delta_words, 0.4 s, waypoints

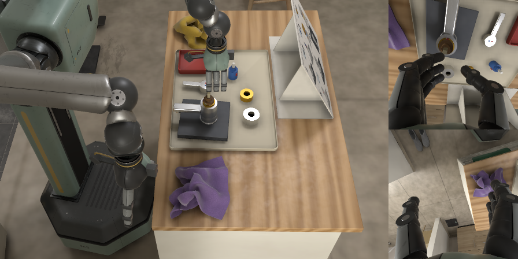R -157 987 557, 0 100 0, 21 0 98, 126, tips 0 -75 145, 23 74 147, 0 74 147, -23 74 147. L 46 1114 1031, 0 100 0, 0 0 100, 30, tips 0 23 144, 23 -24 146, 0 -24 146, -23 -24 146. Base. Camera 1301, -2 80 60, 100 2 0

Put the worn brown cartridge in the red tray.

R right 0 tipaway 0 L left 23 up 10 near 18 cw 6 open 4t500503501i500499501m500499501r500499500 B500500500
